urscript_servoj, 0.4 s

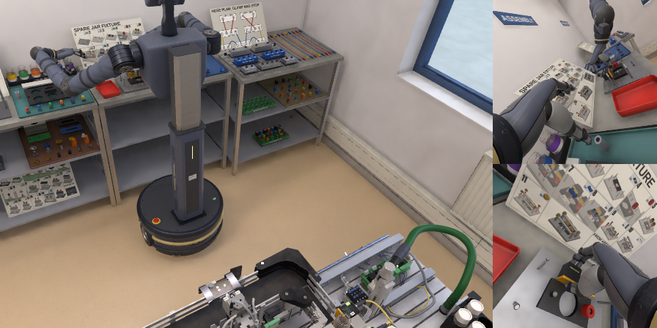R joints 89 8 -112 93 -132 71 -78, 541 50 64, 0 0 -100, 100 -1 0, 34, tips 14 22 124, 24 72 125, 6 72 125, -10 43 56, -22 42 51. L joints 38 39 -6 63 102 -91 -76, 581 328 143, 15 -48 -86, -25 83 -50, 96, tips 15 12 123, 21 -106 124, 4 -106 125, -13 -107 122, -28 -104 102. Torso joints 731. Base. Camera -1597 701 1247, 61 -45 -65, -53 -84 8
servoj([1.5468, 0.1309, -1.9542, 1.6305, -2.3121, 1.2388, -1.3675]) # right
rq_move(164) # right
set_thumb([0.014, 0.022, 0.124]) # right
set_index([0.024, 0.072, 0.125]) # right
set_middle([0.006, 0.072, 0.125]) # right
set_ring([-0.010, 0.043, 0.056]) # right
set_little([-0.022, 0.042, 0.051]) # right
servoj([0.6700, 0.6864, -0.0982, 1.1024, 1.7754, -1.5969, -1.3262]) # left
rq_move(0) # left
set_thumb([0.015, 0.012, 0.123]) # left
set_index([0.021, -0.106, 0.124]) # left
set_middle([0.004, -0.106, 0.125]) # left
set_ring([-0.013, -0.107, 0.122]) # left
set_little([-0.028, -0.104, 0.102]) # left
set_torso([0.731])
set_base([0.000, 0.000, 0.0000])

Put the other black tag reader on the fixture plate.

servoj([1.5435, 0.1335, -1.9523, 1.6231, -2.3137, 1.2273, -1.3700]) # right
rq_move(203) # right
set_thumb([0.018, 0.044, 0.118]) # right
set_index([0.023, 0.060, 0.123]) # right
set_middle([0.005, 0.061, 0.122]) # right
set_ring([-0.010, 0.043, 0.055]) # right
set_little([-0.021, 0.042, 0.051]) # right
set_base([0.000, 0.000, -0.0003])
